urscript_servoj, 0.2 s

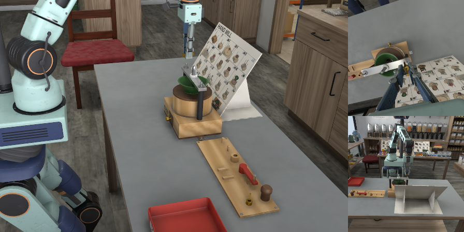R joints -28 33 -10 81 6 67 18, 549 203 1049, 0 0 -100, 0 100 0, 17. Torso joints 373. Base. Camera 141 -1052 1521, 24 84 -49, 96 -27 2
servoj([-0.4875, 0.5688, -0.1712, 1.4074, 0.0984, 1.1738, 0.3079])
rq_move(224)
set_torso([0.373])
set_base([0.000, 0.000, 0.0000])

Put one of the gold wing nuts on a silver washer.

servoj([-0.4953, 0.5729, -0.1664, 1.4338, 0.1018, 1.1433, 0.3172])
rq_move(254)
